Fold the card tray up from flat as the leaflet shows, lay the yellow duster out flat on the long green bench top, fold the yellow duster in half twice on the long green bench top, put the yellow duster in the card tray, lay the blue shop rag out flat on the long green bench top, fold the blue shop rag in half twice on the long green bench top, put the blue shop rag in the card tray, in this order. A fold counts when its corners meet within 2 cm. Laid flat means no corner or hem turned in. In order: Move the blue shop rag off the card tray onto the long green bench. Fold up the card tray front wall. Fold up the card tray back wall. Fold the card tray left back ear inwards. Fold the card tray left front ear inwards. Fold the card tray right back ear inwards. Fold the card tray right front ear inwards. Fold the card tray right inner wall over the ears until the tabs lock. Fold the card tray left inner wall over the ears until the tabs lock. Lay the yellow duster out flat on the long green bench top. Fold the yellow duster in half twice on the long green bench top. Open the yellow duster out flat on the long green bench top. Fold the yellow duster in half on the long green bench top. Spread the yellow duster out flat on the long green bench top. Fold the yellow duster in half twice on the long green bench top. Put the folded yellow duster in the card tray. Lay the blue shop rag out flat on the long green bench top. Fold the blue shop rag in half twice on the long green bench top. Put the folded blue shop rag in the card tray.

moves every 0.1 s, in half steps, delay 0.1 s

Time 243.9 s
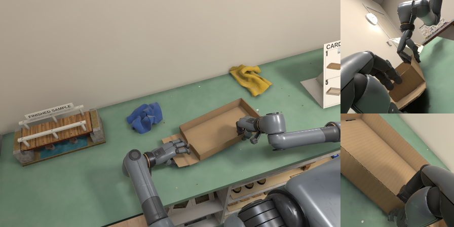C550 R562747417499600500443500582000t518539623i524551625m506551623r487548621e665715398 L494745394556577531432564464050t517486624i527420625m506420624r484420621e491719296

hold
Rt506537480m500496498r500494496 Lt500500499
hold
hold
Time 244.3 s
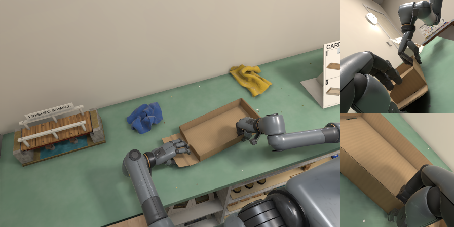C550 R562748417499600500443500582000t518539623i524551625m506551623r487548620e666716398 L494745394556577531432564464049t517486624i527420625m506420624r484420621e491719296

R500504500
R500508500
R500512500
R500516500r500495497
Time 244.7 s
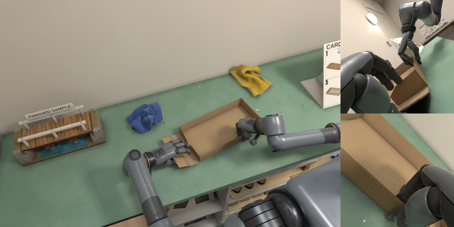C550 R562749417499600500443500582000t517539623i524551625m506551623r487548620e666716398 L494744394556577531432564464050t517487623i527420625m506420624r484420621e491719296

R502518501
R502520501
hold
Rt505537479m500493496r500497499
R502522501
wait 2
L501496507
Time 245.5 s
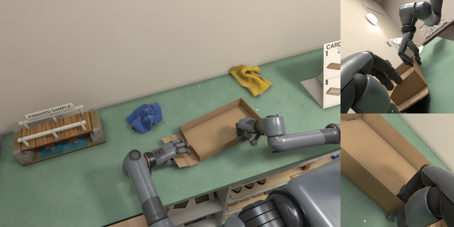C550 R562749417499600501443499582000t517539623i524551625m506550623r487549620e666716398 L494744394556577531432564464050t517487623i527420625m506420624r484420621e491719296

L502492510498502499500
L504486512500504500500
L503482514500506500500
L505480515t499498500
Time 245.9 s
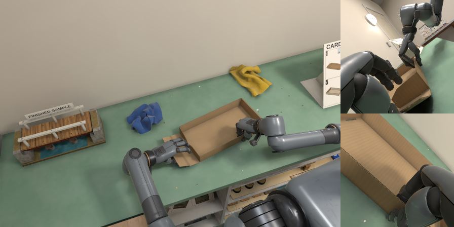C550 R562749417499600501443499582000t517539623i524551625m506550623r487549620e666716398 L495743395556577530431564465050t517487623i527420625m506420624r484420621e491719298

L506482511
L507480509
L509480510
L511482511e494494500
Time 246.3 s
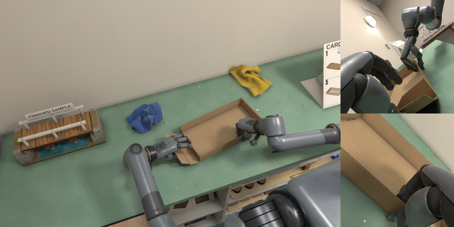C550 R562749417499600501443499582000t517539623i524551625m506550623r487549620e666716398 L496738396557577529431564466050t517487623i527420625m506420624r484420621e490718299

L511482509
L511482509t500498501
L513484510
L515486511
